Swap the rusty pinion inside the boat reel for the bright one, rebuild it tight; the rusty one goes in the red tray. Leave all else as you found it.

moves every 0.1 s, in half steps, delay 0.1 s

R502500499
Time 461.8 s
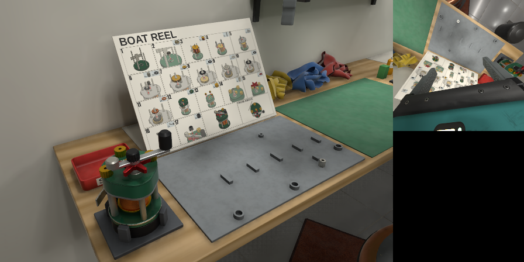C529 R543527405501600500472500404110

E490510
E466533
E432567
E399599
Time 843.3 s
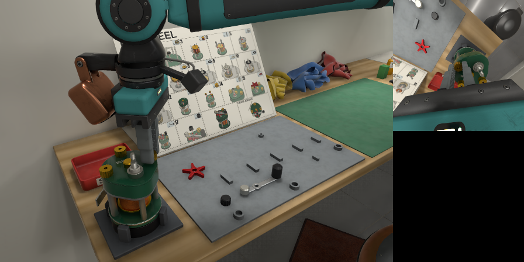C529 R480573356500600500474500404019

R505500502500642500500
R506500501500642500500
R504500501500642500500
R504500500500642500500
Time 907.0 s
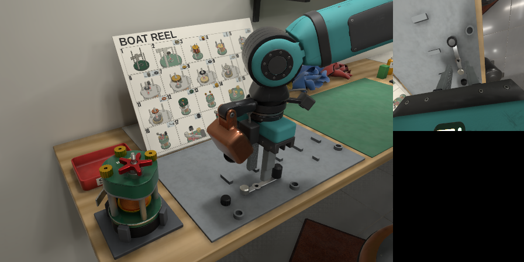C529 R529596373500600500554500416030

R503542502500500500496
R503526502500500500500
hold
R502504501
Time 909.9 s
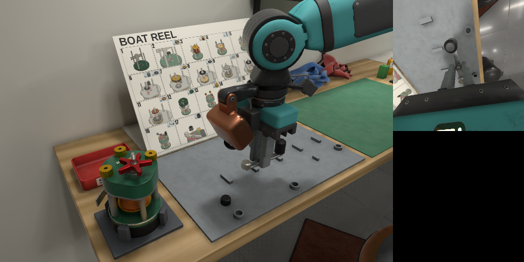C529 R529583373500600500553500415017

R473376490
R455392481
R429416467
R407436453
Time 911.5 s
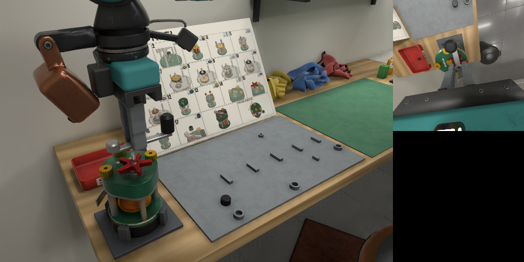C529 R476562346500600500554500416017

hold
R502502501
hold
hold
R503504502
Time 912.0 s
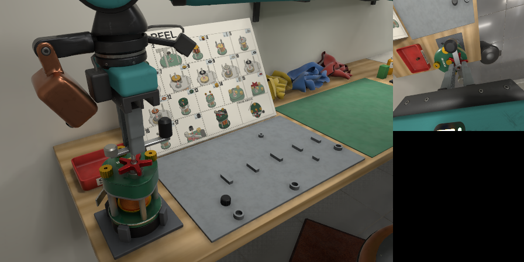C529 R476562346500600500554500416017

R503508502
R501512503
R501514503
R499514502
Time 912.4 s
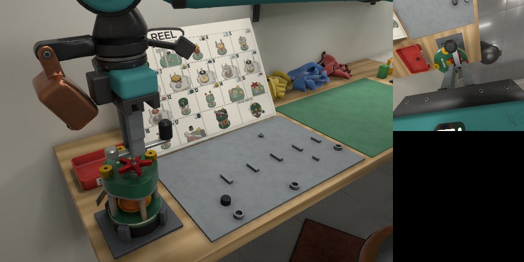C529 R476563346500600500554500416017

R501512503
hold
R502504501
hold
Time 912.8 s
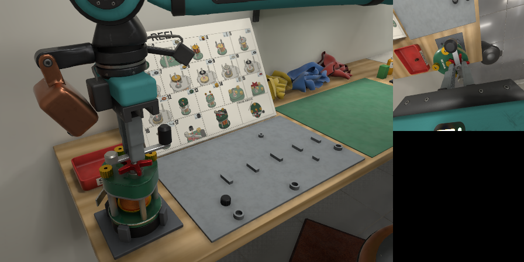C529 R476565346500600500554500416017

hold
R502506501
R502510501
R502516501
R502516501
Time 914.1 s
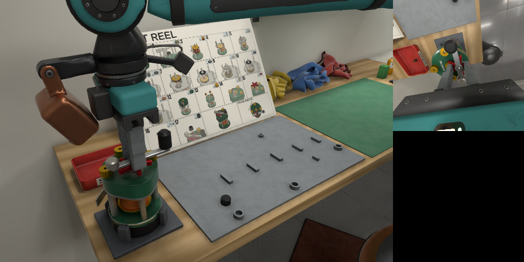C529 R475568346501600500554500416027

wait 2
R502484501
R503466499
R504440500
R508426503500496500500
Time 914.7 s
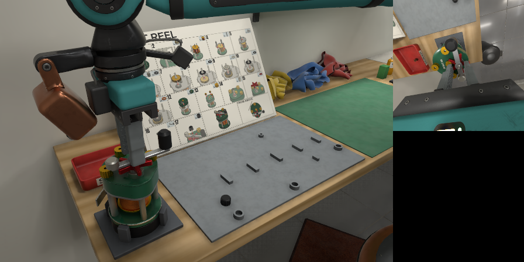C529 R475565346501600500554500416027

R516432508500484500500
R529450514500470500505
R552472523500446500500
R572488531500422500500
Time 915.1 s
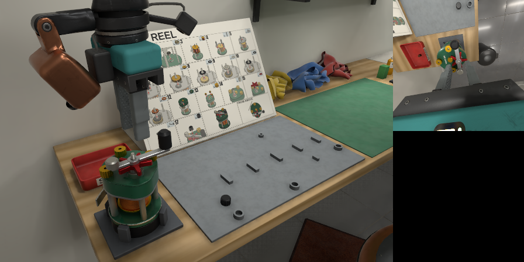C529 R478555347501600500562500422032

R591498539500398500500
R604500543500382500500
R610504546500376500500
R611510549500376500503
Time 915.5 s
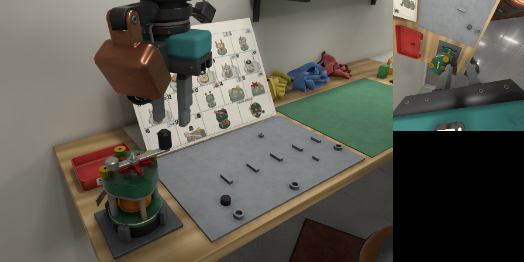C529 R492554353500600501595500468032

R602528545500388500500
R587550539500404500496
R565580529500426500500
R546606523500448498500
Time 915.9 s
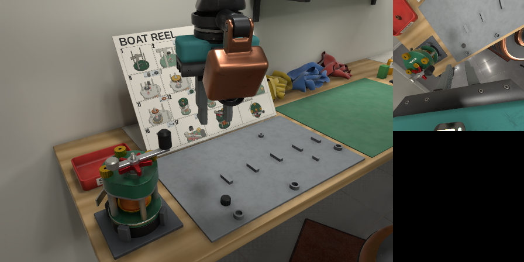C529 R507559360499600500596501529029

R527626514501468498500
R512632507
R505626503
R504612500
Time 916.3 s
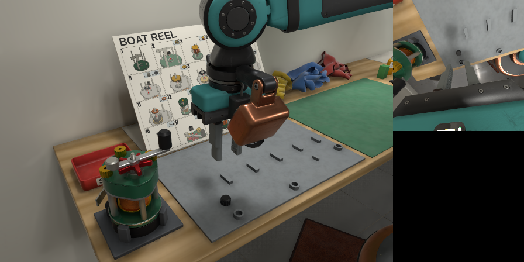C529 R511579363500600501589500546029

R504588500
R507564499
R504536500
hold
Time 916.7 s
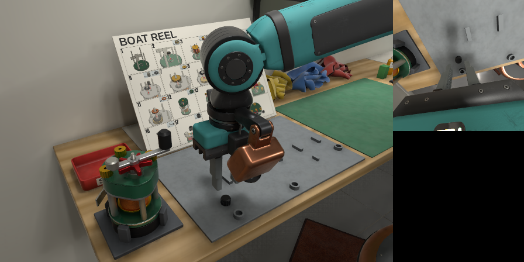C529 R512594363500600501589500546029

hold
hold
hold
R502514501
R502526501
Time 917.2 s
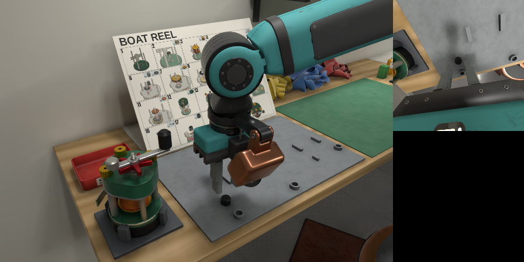C529 R512595362500600501589500546029

R502534501
R502536501499500502503
R502532501
R502526501500500500496
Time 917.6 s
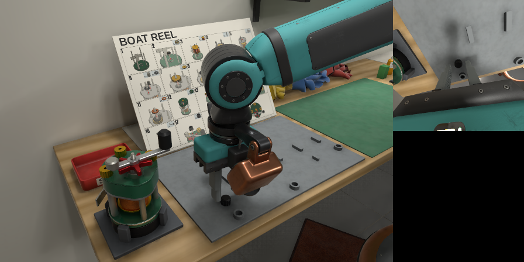C529 R512600362500600500589500546032

R500518500
hold
R502504501
hold
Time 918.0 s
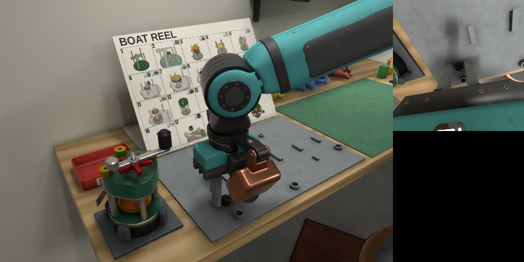C529 R511603362500600501589500546028

hold
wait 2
R502500501499500502486
hold
hold
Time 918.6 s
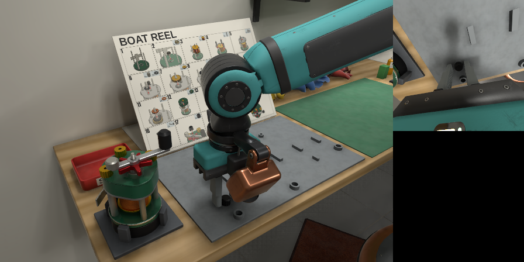C529 R512603362500600500589500546019

hold
R502492501500500500495
R500480500
R500470500
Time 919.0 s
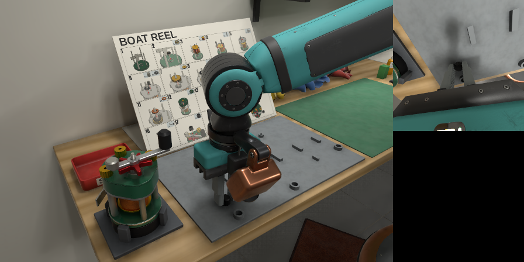C529 R511602362499600500589500546019

R502464501
R502468501
hold
hold
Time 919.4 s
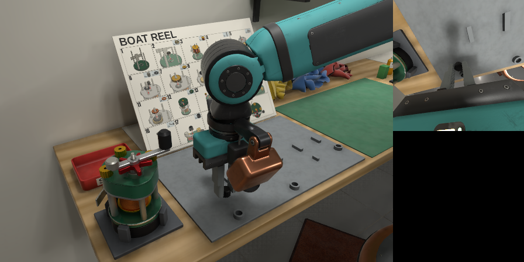C529 R511596362499600500589500546019

hold
hold
R502484501
R502462501
R501430503
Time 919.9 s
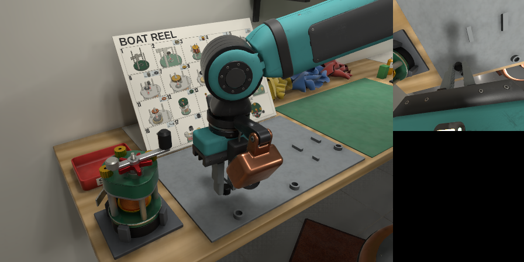C529 R511595362499600500589500546019

R500402504
R500376504500498500500
R500364504500496500500
R488366496500486500500
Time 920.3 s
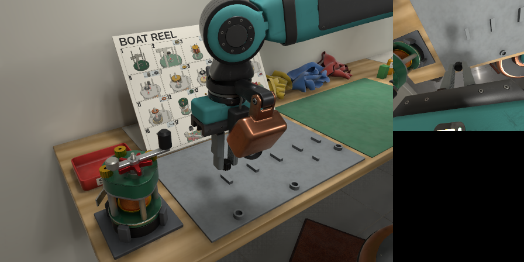C529 R511576363499600500588500547019

R474376486500474500500
R450400475501458498500
R427424465500442500500
R401452456500424500500
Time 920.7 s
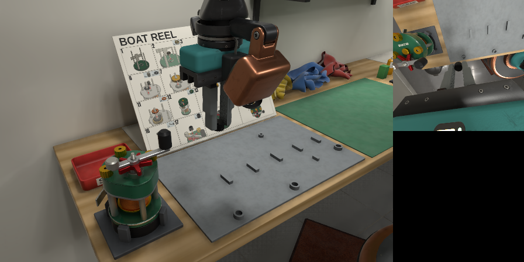C529 R506559360499600500580500560019

R383476450500410500500
R378492446500404500500
R382500446500408500500
R401502454500422500500
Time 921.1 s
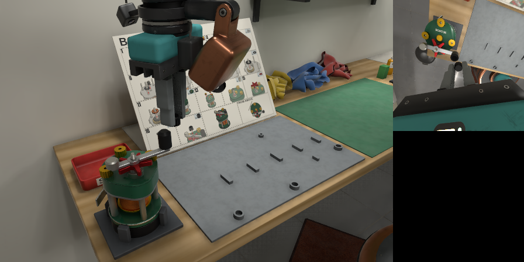C529 R487554352500600500542500591019

R427508466500440500500
R456520481499462502500
R478530490498478502500
R491536495
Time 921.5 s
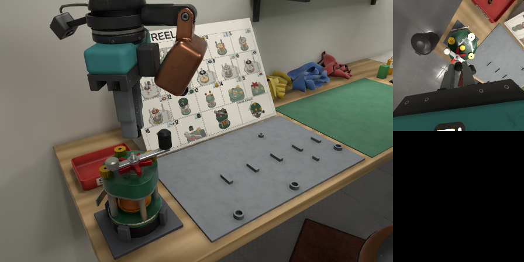C529 R475557346500600500510500600019

R498534496
R500526498
hold
hold
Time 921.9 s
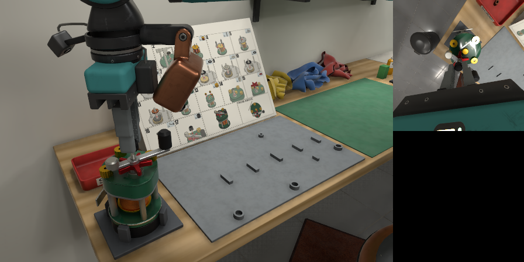C529 R474561346499600500508500600019

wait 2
R502504502
R500508502
R500514504
R502516504
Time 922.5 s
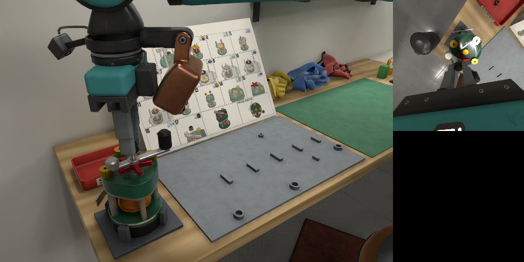C529 R474562346499600500508501600019

R504514504
R504514502
hold
hold
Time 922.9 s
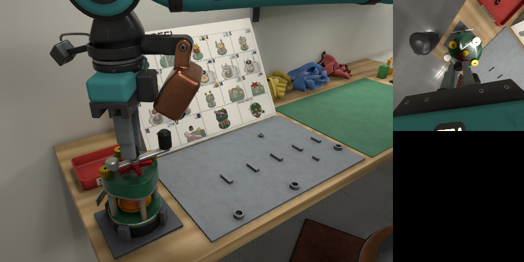C529 R474564346499600500508501600019

hold
R502504502500546500500
R502504502500592500500
R502504502500630500500
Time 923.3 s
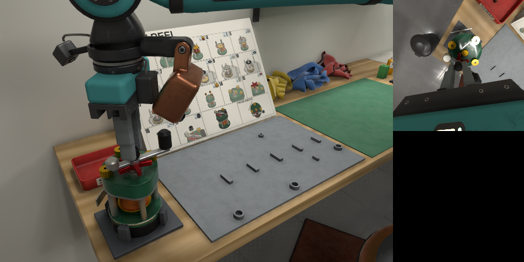C529 R474564346499600500519500598019

R502506501500644500500
R502506499500648500500
R502504499500648500500
R501504498500648500500
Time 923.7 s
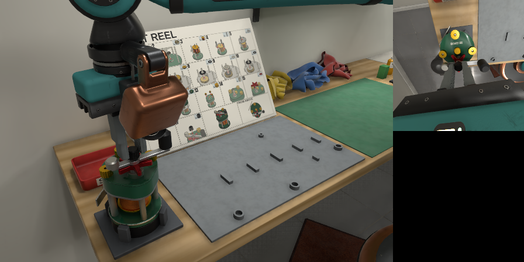C529 R474564346500600501589500546019

R501504498500648500500
R502504499499650502500
R502504500500650502500
R502504500500650502500
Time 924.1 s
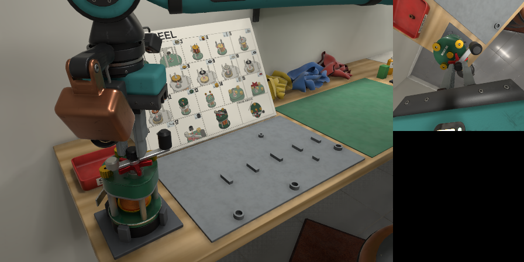C529 R475564346500600501594500465019

R500504500499648503500
R500504500499648503500
R500504500499648501500
R500504500500648500500
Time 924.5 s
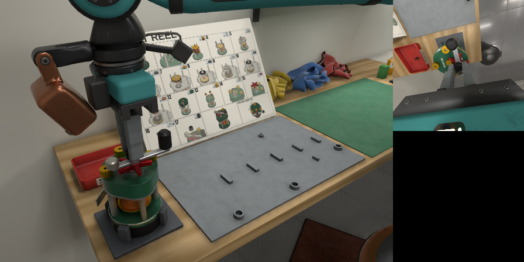C529 R475565346501600500546500411019

R500502500500650500500
R500502500502650502500
R500502500502650502500
R500502500501648502500
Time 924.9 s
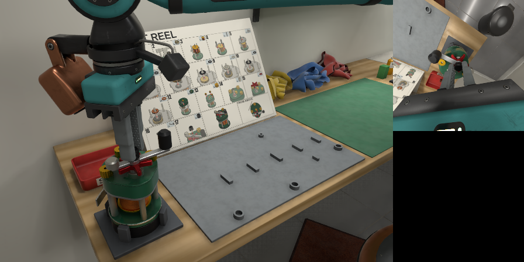C529 R475565345501600500455500411019

R500502500500648500500
R500502500500648500500
R500502500500650500500
R502502501500650500500
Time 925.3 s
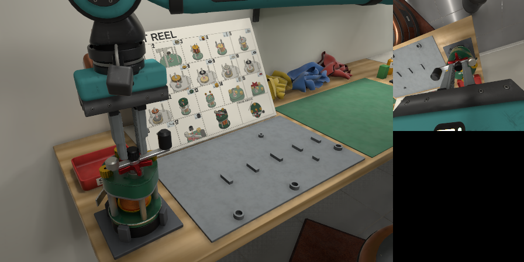C529 R475565345501600499404500473019

R502502501500650500500
R502502500500648500500
R502502502500640500500
R503502501500602500500
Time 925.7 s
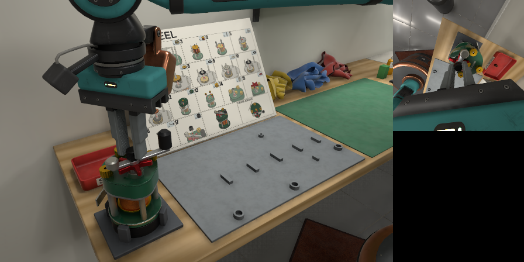C529 R474565345500600499410500544019

R503502501500558500500
hold
hold
hold
